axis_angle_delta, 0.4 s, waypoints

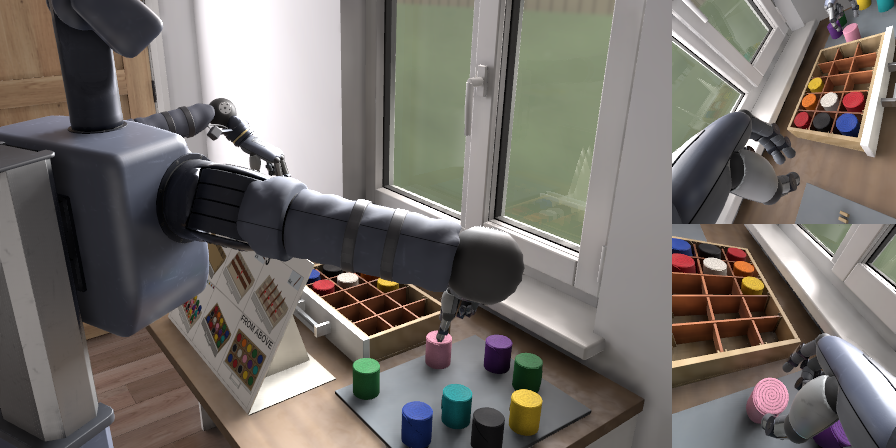R 490 -369 97, -7 25 -97, 95 31 2, 38, tips 15 11 124, 15 83 125, 7 44 74, -10 40 66, -21 39 60. L 654 158 243, 2 -9 -100, -31 95 -9, 16, tips 15 -31 125, 24 -62 125, 7 -63 125, -10 -40 66, -21 -39 60. Camera -529 -745 753, 79 48 -38, 51 -86 -2

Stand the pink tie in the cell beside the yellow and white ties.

right position: -0.1 0.3 -2.7; gripper: 4.1; thumb: 0.0 -0.2 0.0; index: 0.0 0.2 0.0; middle: 0.0 -0.1 0.0; ring: 0.0 0.0 0.0; little: 0.0 0.0 0.0
left position: 0.0 0.0 0.0; gripper: 1.6; thumb: 0.0 0.0 0.0; index: 0.0 0.0 0.0; middle: 0.0 -0.1 0.1; ring: 0.0 0.0 0.0; little: 0.0 0.0 0.0
